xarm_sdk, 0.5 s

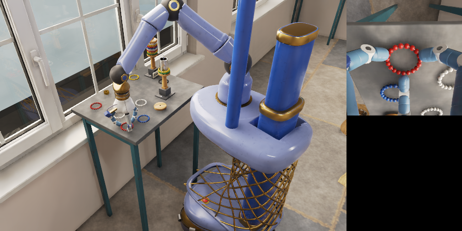R 297 415 811, 0 0 -100, 96 -29 0, 48, tips 0 -33 137, 28 16 136, -28 15 136. Base. Camera -609 891 1609, 62 -51 -60, -64 -76 -2
arm.set_servo_cartesian([297.1, 415.1, 810.7, 179.8, -0.1, 73.2])
arm.set_gripper_position(288)
arm.move_thumb(0.0, -32.9, 137.4)
arm.move_index(27.5, 15.7, 136.3)
arm.move_middle(-27.7, 15.3, 136.2)
base.move(0.0, 0.0, 0.0)

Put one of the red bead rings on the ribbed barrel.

arm.set_servo_cartesian([296.3, 415.1, 818.0, 179.8, -0.1, 73.2])
arm.set_gripper_position(198)
arm.move_thumb(0.0, -29.9, 134.7)
arm.move_index(24.7, 13.8, 134.3)
arm.move_middle(-25.5, 13.6, 134.9)
base.move(0.0, 0.1, 0.0)
